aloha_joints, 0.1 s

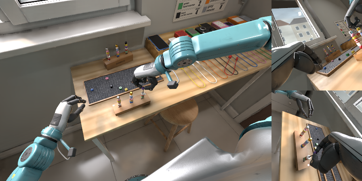R joints 110 71 -120 129 60 -38 31, 442 -225 94, 0 0 -100, 77 64 0, 2, tips 18 34 107, 19 57 108, 6 44 64. L joints 22 29 -43 102 -35 1 75, 519 21 55, 50 -64 -59, -54 30 -79, 2, tips 15 -38 124, 21 -55 125, 4 -56 125. Torso joints 228. Base. Camera 166 -36 523, 52 -29 -80, -49 -87 0
[0.392, 0.501, -0.751, 1.773, -0.607, 0.016, 1.301, 0.03, 0.015, -0.038, 0.124, 0.021, -0.055, 0.125, 0.004, -0.056, 0.125, 1.928, 1.233, -2.089, 2.254, 1.044, -0.659, 0.540, 0.02, 0.018, 0.034, 0.107, 0.019, 0.057, 0.108, 0.006, 0.044, 0.064, 0.228, 0.000, 0.000, 0.000]

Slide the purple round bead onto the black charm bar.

[0.392, 0.501, -0.751, 1.774, -0.607, 0.015, 1.301, 0.02, 0.015, -0.038, 0.124, 0.021, -0.056, 0.125, 0.004, -0.056, 0.125, 1.915, 1.235, -2.091, 2.254, 1.026, -0.653, 0.548, 0.01, 0.019, 0.038, 0.105, 0.019, 0.054, 0.107, 0.006, 0.045, 0.064, 0.228, 0.000, 0.000, 0.000]
